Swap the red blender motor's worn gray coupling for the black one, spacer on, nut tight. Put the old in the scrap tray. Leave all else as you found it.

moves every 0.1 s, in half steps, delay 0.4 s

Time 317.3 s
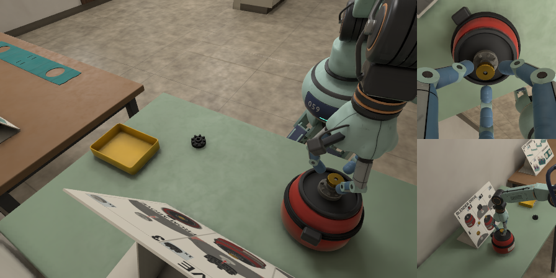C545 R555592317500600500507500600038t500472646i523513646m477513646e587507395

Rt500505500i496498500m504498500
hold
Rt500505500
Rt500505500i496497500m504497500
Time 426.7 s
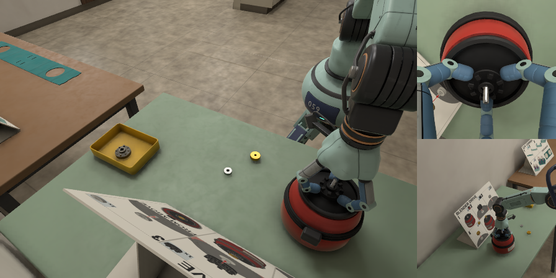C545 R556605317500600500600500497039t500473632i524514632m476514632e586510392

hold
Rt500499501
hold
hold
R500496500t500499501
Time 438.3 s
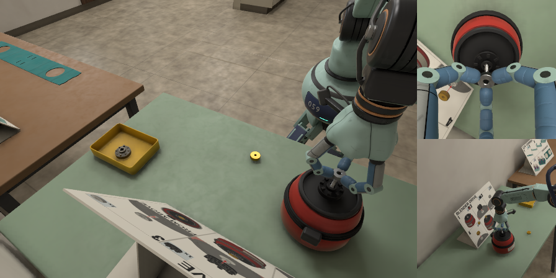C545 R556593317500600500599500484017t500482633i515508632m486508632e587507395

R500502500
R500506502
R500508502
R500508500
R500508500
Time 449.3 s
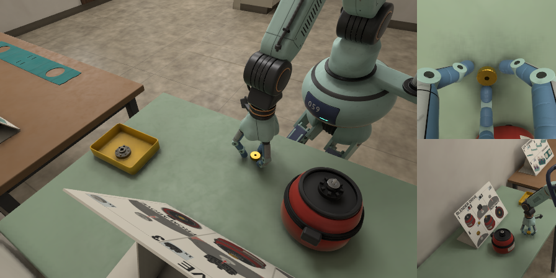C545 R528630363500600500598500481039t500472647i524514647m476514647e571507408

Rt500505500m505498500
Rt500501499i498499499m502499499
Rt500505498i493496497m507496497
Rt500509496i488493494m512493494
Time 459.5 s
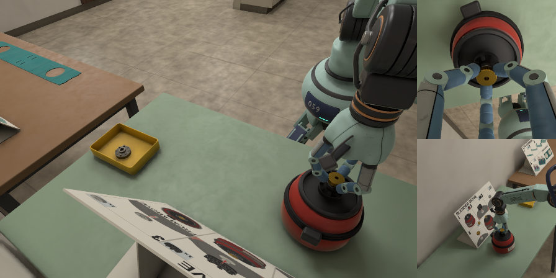C545 R556594317500600500488500599021t500481646i517509646m483509646e587508394

hold
R500502500t500508497i490496496m509493496
Rt500503499i496499499m503498499
Rt500499500i501500500m499500500
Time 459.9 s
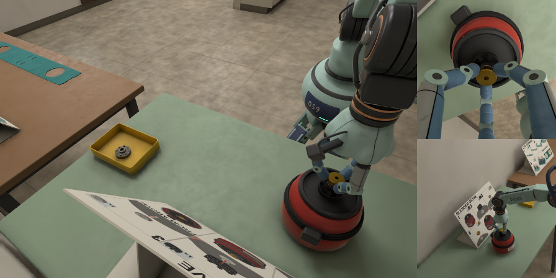C545 R556594317500600500507500600021t500481646i516509646m483509646e587508395

Rt500497500i503502500m497502500
Rt500495500i504503500m496502500
Rt500494500i505504500m495503500
Ri504502500
hold
R500500500500498500500m499501500
R500500500500488500500
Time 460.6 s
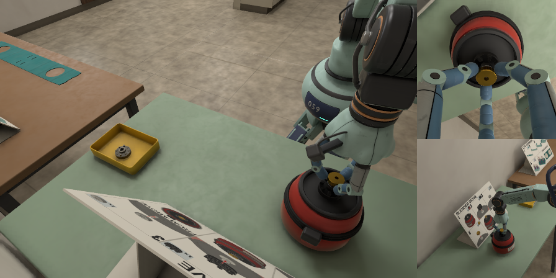C545 R556595317500600500507500600029t500477646i520511646m480511647e587508394

R500500500500476500500
R500498500500464500500
R500498498500452500500
R500500498500436500500
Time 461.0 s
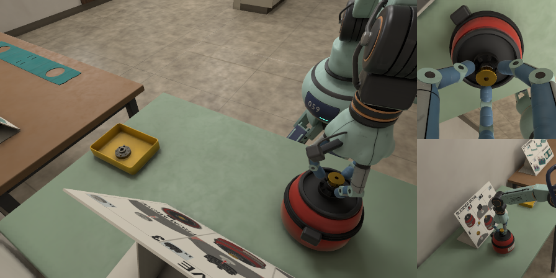C545 R556595317500600500505500600036t500473647i523513646m477513647e587508394

R500500500500424500500
R500500502500410500500
R500500502500400500500
R500500500500394500500
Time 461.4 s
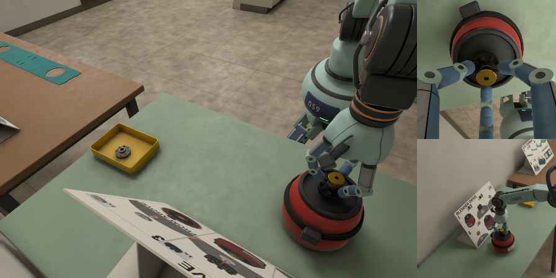C545 R556594317500600500480500598037t500473647i523513646m477513647e587508394

R500500500500394500500
R500500500500394500500
R500500500500394500500
R500500500500394500500
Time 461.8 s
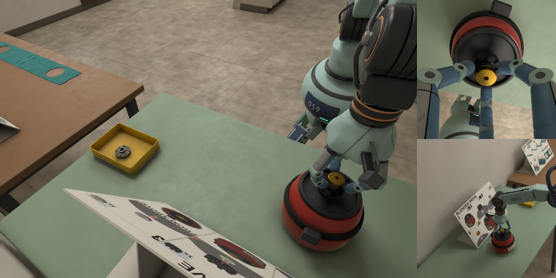C545 R556594317500600500424500565037t500473647i523513646m477513647e587508394

R500500500500394500500
R500500500500394500500
R500500500500394500500
R500500500500394500500
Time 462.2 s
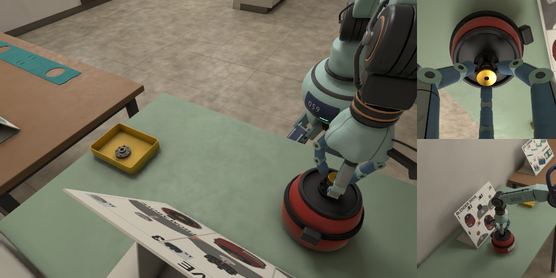C545 R556594317500600500401500489037t500473647i523513646m477513647e587508394

R500500500500394500500
R500500500500394500500
R500500500500396500500
R500500500500394500500
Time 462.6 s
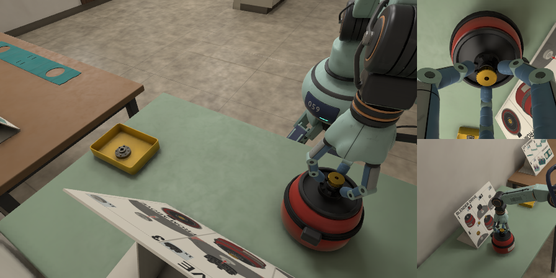C545 R556594317500600500439500421037t500473647i523513646m477513647e587508394

R500500500500394500500
R500500500500396500500
R500500500500394500500
R500500500500394502500
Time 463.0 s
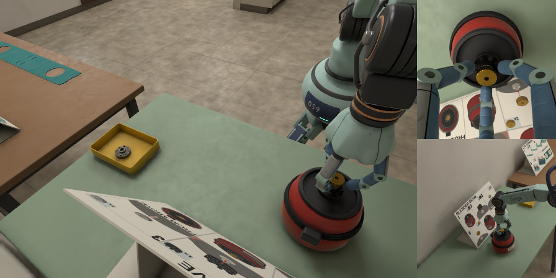C545 R556594317500600500515500401037t500473647i523513646m477513647e587508395

R500500500500392502500
R500500500500394500500
R500500500500396500500
R500500500500406500500
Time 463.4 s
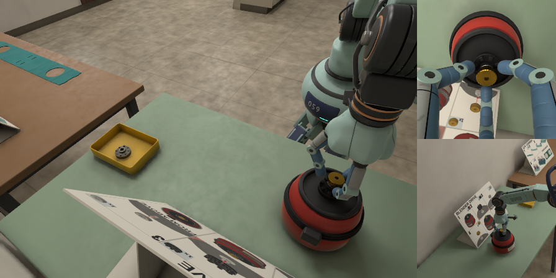C545 R556594317500600500581499442037t500473647i523513646m477513647e587508394

R500498500500416500500
R500500500500432500500
R500500500500444500500
R500500500500458500500
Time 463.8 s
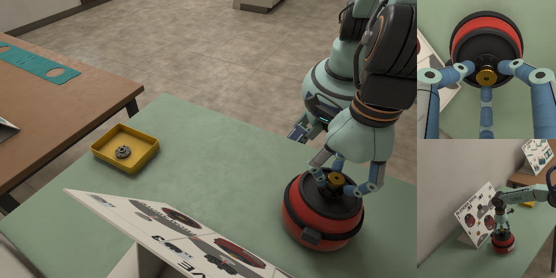C545 R556594317500600500598500519037t500473647i523513646m477513647e587508394

R500500500500470500500
R500500500500484500500
hold
hold
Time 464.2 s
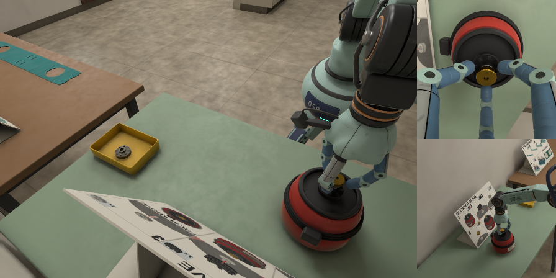C545 R556594317500600500574500567037t500473647i523513646m477513647e587508394

Rt500505500i496498500m505497500
hold
Rt500505500i496498500
Rt500505500i496498500m505497500
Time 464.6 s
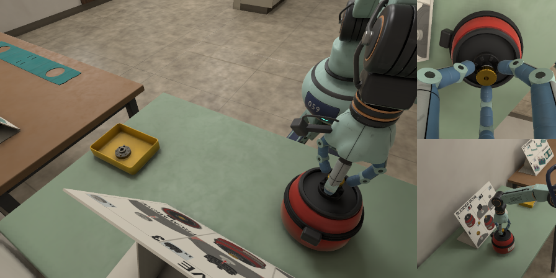C545 R556594317500600500564500577037t500473647i523513646m477513647e587508394

Rt500505500i496498500m505497500
Rt500502500i496498500m505497500
Ri499500499m503499498
Rt500506497i494497497m508496496
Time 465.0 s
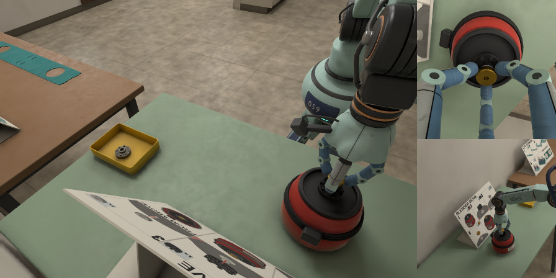C545 R556594317500600500564500577027t500478647i519511646m481511647e587508394

Rt500510495i489494494m512493493
Rt500512494i486492493m515491492
R500500500500502500500t500511495
R500500500500512500500t500509497i489494495m512492494
R500498500500522500500t500507497i491495496m510494495
R500498500500536500500
R500500500500550500500
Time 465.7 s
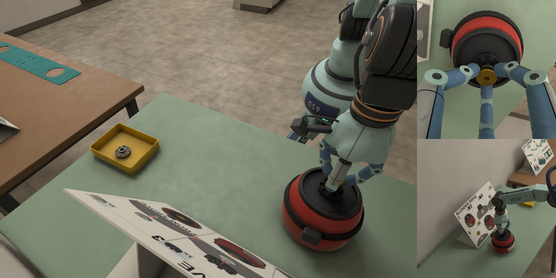C545 R556594317500600500565500576021t500481646i517509646m484510647e587508394

R500500500500564500500m509493495
R500500500500576500500
R500500500500590500500
R500500500500600500500t500509496i489495495m511492494
